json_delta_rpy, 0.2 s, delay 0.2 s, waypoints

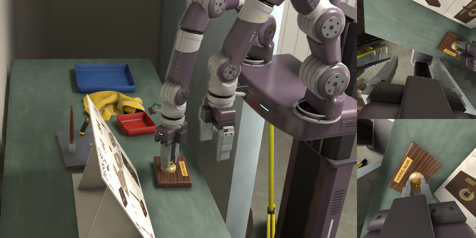R 391 -30 905, 0 0 -100, 86 51 0, 24. L 352 173 1068, 0 0 -100, 0 -100 0, 94. Base. Camera 1005 1367 1847, -37 -81 -46, -92 37 8

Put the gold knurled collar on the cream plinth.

{"right": {"position": {"x": -0.4, "y": -2.2, "z": -0.9}, "rotation": {"roll": 0.2, "pitch": 0.0, "yaw": -54.4}, "grip": 0.00}, "left": {"rotation": {"roll": 0.0, "pitch": -0.1, "yaw": 0.0}}, "base": {"forward": 0.0, "left": -0.3, "turn_left": 0.0}}
